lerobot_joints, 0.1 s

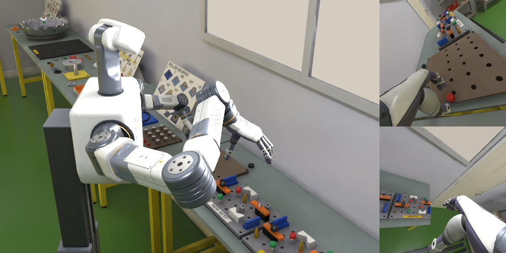R joints 108 50 -81 128 -103 93 -103, 461 -150 454, 0 0 -100, 100 0 0, 96, tips 15 -12 123, 21 106 124, 4 106 125, -13 107 122, -28 104 102. L joints -13 59 19 47 103 -78 -103, 307 671 45, 2 -1 -100, -71 70 -2, 39, tips 15 -20 125, 24 -74 125, 6 -74 125, -10 -40 66, -22 -39 60. Torso joints 889. Base. Camera 295 -1302 1126, 0 90 -44, 100 0 -1
{"right_j1.pos": 108.0, "right_j2.pos": 50.0, "right_j3.pos": -81.2, "right_j4.pos": 128.5, "right_j5.pos": -103.2, "right_j6.pos": 92.9, "right_j7.pos": -102.7, "right_grip.pos": 100, "right_thumb_x.pos": 15.0, "right_thumb_y.pos": -12.0, "right_thumb_z.pos": 123.1, "right_index_x.pos": 21.1, "right_index_y.pos": 105.6, "right_index_z.pos": 124.2, "right_middle_x.pos": 4.0, "right_middle_y.pos": 106.2, "right_middle_z.pos": 125.3, "right_ring_x.pos": -12.5, "right_ring_y.pos": 106.7, "right_ring_z.pos": 121.6, "right_little_x.pos": -28.1, "right_little_y.pos": 104.4, "right_little_z.pos": 102.2, "left_j1.pos": -12.7, "left_j2.pos": 58.9, "left_j3.pos": 19.4, "left_j4.pos": 46.7, "left_j5.pos": 103.4, "left_j6.pos": -78.1, "left_j7.pos": -102.8, "left_grip.pos": 41, "left_thumb_x.pos": 15.0, "left_thumb_y.pos": -19.9, "left_thumb_z.pos": 124.5, "left_index_x.pos": 23.7, "left_index_y.pos": -74.0, "left_index_z.pos": 125.0, "left_middle_x.pos": 6.4, "left_middle_y.pos": -73.9, "left_middle_z.pos": 125.3, "left_ring_x.pos": -10.0, "left_ring_y.pos": -40.0, "left_ring_z.pos": 65.9, "left_little_x.pos": -21.6, "left_little_y.pos": -38.7, "left_little_z.pos": 59.8, "t1.pos": 888.5, "forward.pos": 0.0, "left.pos": 0.0, "turn_left.pos": 0.0}

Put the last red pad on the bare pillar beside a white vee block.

{"right_j1.pos": 107.9, "right_j2.pos": 49.9, "right_j3.pos": -81.2, "right_j4.pos": 128.4, "right_j5.pos": -103.2, "right_j6.pos": 92.9, "right_j7.pos": -102.7, "right_grip.pos": 100, "right_thumb_x.pos": 14.9, "right_thumb_y.pos": -11.9, "right_thumb_z.pos": 123.1, "right_index_x.pos": 21.1, "right_index_y.pos": 105.6, "right_index_z.pos": 124.3, "right_middle_x.pos": 3.9, "right_middle_y.pos": 106.2, "right_middle_z.pos": 125.3, "right_ring_x.pos": -12.6, "right_ring_y.pos": 106.7, "right_ring_z.pos": 121.6, "right_little_x.pos": -28.1, "right_little_y.pos": 104.4, "right_little_z.pos": 102.2, "left_j1.pos": -10.0, "left_j2.pos": 58.2, "left_j3.pos": 17.6, "left_j4.pos": 43.8, "left_j5.pos": 102.6, "left_j6.pos": -78.5, "left_j7.pos": -105.0, "left_grip.pos": 33, "left_thumb_x.pos": 15.0, "left_thumb_y.pos": -24.4, "left_thumb_z.pos": 124.0, "left_index_x.pos": 23.7, "left_index_y.pos": -72.1, "left_index_z.pos": 125.0, "left_middle_x.pos": 6.4, "left_middle_y.pos": -70.8, "left_middle_z.pos": 124.8, "left_ring_x.pos": -10.1, "left_ring_y.pos": -40.4, "left_ring_z.pos": 65.5, "left_little_x.pos": -21.4, "left_little_y.pos": -38.7, "left_little_z.pos": 59.9, "t1.pos": 888.5, "forward.pos": -0.1, "left.pos": 0.2, "turn_left.pos": 0.0}
